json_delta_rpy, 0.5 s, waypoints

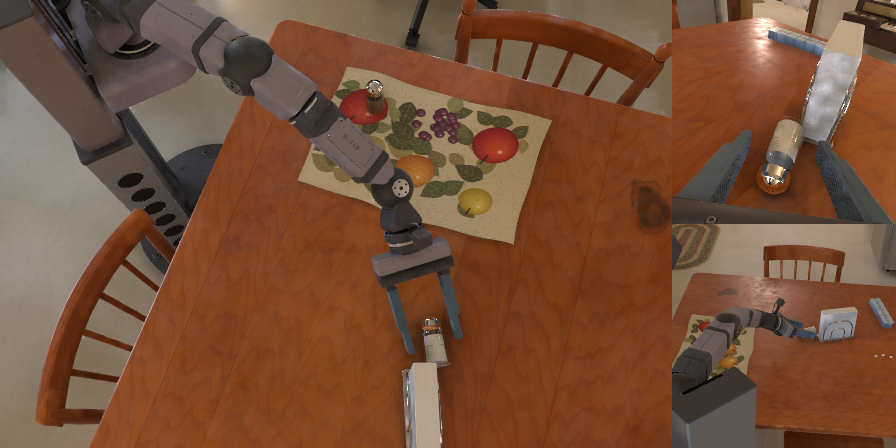R 303 -734 33, -14 -86 -49, -99 16 0, 76. Camera 115 -861 1166, 11 33 -94, 90 -44 -5

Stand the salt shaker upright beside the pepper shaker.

{"arm": {"position": {"x": -1.4, "y": -11.8, "z": -10.8}, "rotation": {"roll": -0.1, "pitch": 0.0, "yaw": 0.2}}}
